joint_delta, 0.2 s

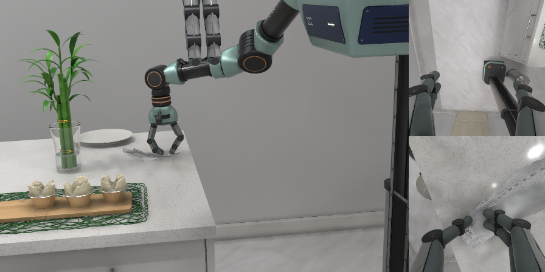R joints 16 44 54 42 -82 -16, 423 -608 930, -5 1 -100, 99 -16 -5, 18, tips 0 -16 143, 12 18 145, -12 18 145. L joints -6 142 118 -44 63 -71, 410 361 1344, 0 0 -100, 0 -100 0, 126, tips 0 75 145, 12 -74 147, -12 -74 147. Torso joints 906. Camera 485 1097 1415, -10 -96 -25, -99 12 -4

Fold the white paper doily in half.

R505494483497512491482t500508497i500491498m500492498 L496504498503498497500
